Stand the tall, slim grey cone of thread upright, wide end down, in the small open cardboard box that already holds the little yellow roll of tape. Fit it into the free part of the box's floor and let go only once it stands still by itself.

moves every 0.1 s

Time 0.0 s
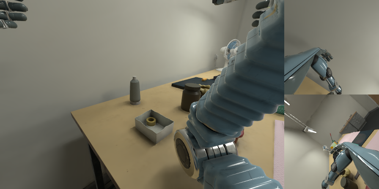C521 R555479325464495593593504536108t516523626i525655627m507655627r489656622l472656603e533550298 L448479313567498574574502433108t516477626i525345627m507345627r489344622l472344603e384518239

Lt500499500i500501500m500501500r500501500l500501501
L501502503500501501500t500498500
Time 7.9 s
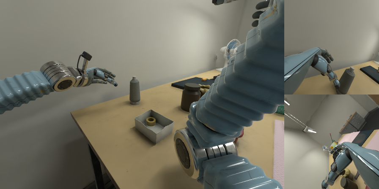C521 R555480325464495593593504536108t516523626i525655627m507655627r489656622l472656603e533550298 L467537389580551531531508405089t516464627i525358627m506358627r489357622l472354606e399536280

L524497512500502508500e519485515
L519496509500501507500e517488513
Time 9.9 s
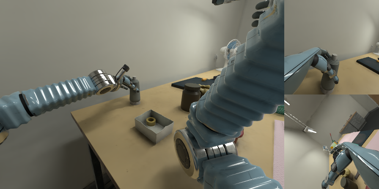C521 R555480325464495593593504536108t516523626i525655627m507655627r489656622l472656603e533550298 L491549400574561528527511404061t516451628i525373627m506372627r489374622l472370606e418537294

Lt500495500i500505500m500505500r500505500l500505500
Lt500495500i500505500m500505500r500505500l500505500
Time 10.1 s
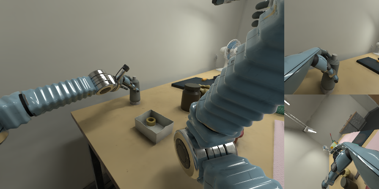C521 R555480325464495593593504536108t516523626i525655627m507655627r489656622l472656603e533550298 L491549400574561528527511404056t516448628i525376627m506375627r489378622l472374606e418537294

Lt500501500i500501500m500505500r500505500l500505500
Lt500498500i500501500m500501500r500502500
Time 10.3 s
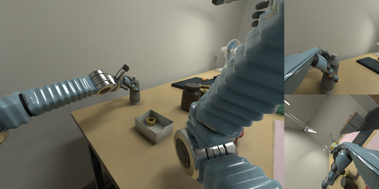C521 R555480325464495593593504536108t516523626i525655627m507655627r489656622l472656603e533550298 L491549400574561528527512404054t516448628i525377627m506377627r489381622l472378606e418537294

Lt500494500i500503500
Lt500490500i500505500m500501500r500501500
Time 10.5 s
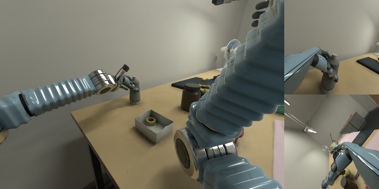C521 R555480325464495593593504536108t516523626i525655627m507655627r489656622l472656603e533550298 L491549400574561528527512404052t516446628i525378627m506376627r489380622l472378606e418537294

Lt500492500
Lt500492500i499507500m500505500l500502500
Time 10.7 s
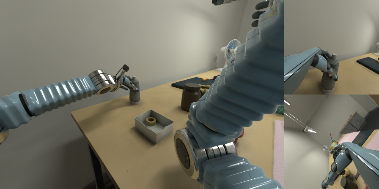C521 R555480325464495593593504536108t516523626i525655627m507655627r489656622l472656603e533550298 L491549400574561528527512404049t516443628i525378627m506376627r489380622l472379606e418537294

hold
Li499507499m500505499r500502500
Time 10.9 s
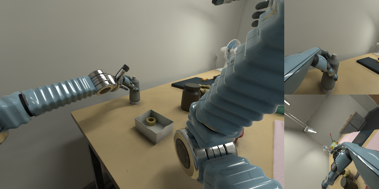C521 R555480325464495593593504536108t516523626i525655627m507655627r489656622l472656603e533550298 L491549400574561528527512404047t516442628i524379628m506378628r489381622l472380606e418537294

Ll500501500
Lt501494499r500502500
L500498499
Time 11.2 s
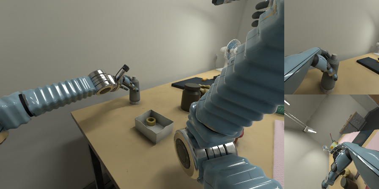C521 R555480325464495593593504536108t516523626i525655627m507655627r489656622l472656603e533550298 L491549400574561528527512404046t516442628i524380627m506378627r489381622l472381606e418537294

L500492499
L500483499
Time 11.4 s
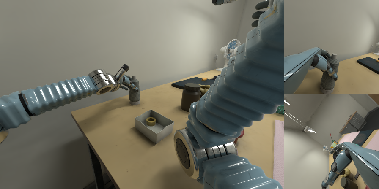C521 R555480325464495593593504536108t516523626i525655627m507655627r489656622l472656603e533550298 L491548400574561528527511404046t516441628i524380627m506378627r489381622l472381606e418536294

L501470496
L503462491
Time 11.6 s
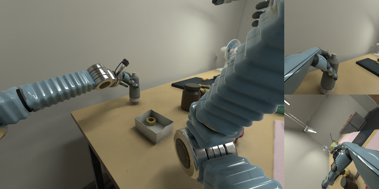C521 R555480325464495593593504536108t516523626i525655627m507655627r489656622l472656603e533550298 L491542399574561528527511404045t516441627i524380627m506379627r489381622l472381606e418534294

L507462479501501500500
L512467466501503501500e489483490
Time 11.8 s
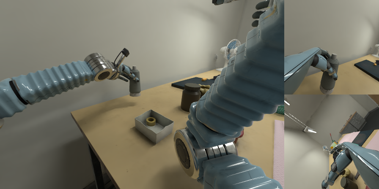C521 R555480325464495593593504536108t516523626i525655627m507655627r489656622l472656603e533550298 L492533395574561528527512404045t516441627i524380627m506379627r489381622l472381606e417530293

L515478456501504501500e487485489
L517489451501504500500e484490487
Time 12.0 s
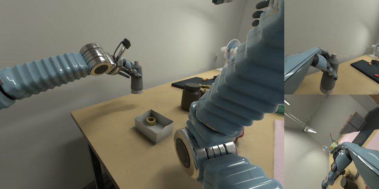C521 R555479325464495593593504536108t516523626i525655627m507655627r489656622l472656603e533550298 L496528386574561527524513404045t516441627i524380627m506379627r489381622l472381606e414526290

L518495449501505500500
L519498448501506500500
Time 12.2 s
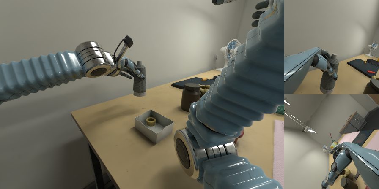C521 R555480325464495593593504536108t516523626i525655627m507655627r489656622l472656603e533550298 L500527375575561526521514403045t516441627i524380627m506379627r489381622l472381606e411525287

L519500448501506500500
L518500449501506500500
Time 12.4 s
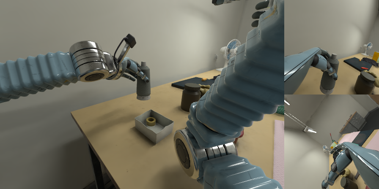C521 R555480325464495593593504536108t516523626i525655627m507655627r489656622l472656603e533550298 L504527363576560523518515403045t516441627i524380627m506379627r489381622l472381606e409525285

L518501450501505500500
L517503452500504500500
